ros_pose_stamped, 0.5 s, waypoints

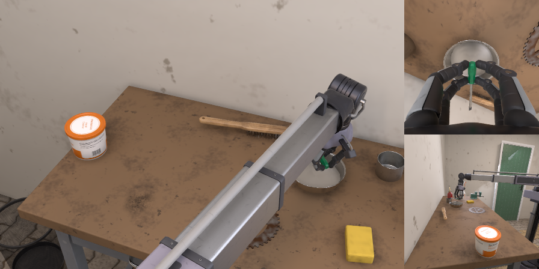R 967 -165 94, 15 14 -98, -71 71 0, 9, tips 19 -11 146, 18 14 146, -18 12 146, -18 -13 146. Camera -99 -341 1072, 69 33 -64, 40 -91 -4
pose: {position: {x: 0.9674, y: -0.1652, z: 0.0942}, orientation: {x: -0.380, y: 0.919, z: 0.038, w: 0.095}}
gripper: {position: 0.0091}
thumb: {thumb_x: 0.0187, thumb_y: -0.0107, thumb_z: 0.1457}
index: {index_x: 0.0184, index_y: 0.0144, index_z: 0.1456}
middle: {middle_x: -0.0184, middle_y: 0.0120, middle_z: 0.1455}
ring: {ring_x: -0.0184, ring_y: -0.0132, ring_z: 0.1459}

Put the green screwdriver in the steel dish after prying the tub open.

pose: {position: {x: 0.9675, y: -0.1649, z: 0.0615}, orientation: {x: -0.381, y: 0.919, z: 0.038, w: 0.095}}
gripper: {position: 0.0000}
thumb: {thumb_x: 0.0186, thumb_y: 0.0145, thumb_z: 0.1316}
index: {index_x: 0.0184, index_y: -0.0228, index_z: 0.1226}
middle: {middle_x: -0.0184, middle_y: -0.0245, middle_z: 0.1224}
ring: {ring_x: -0.0184, ring_y: 0.0223, ring_z: 0.1247}
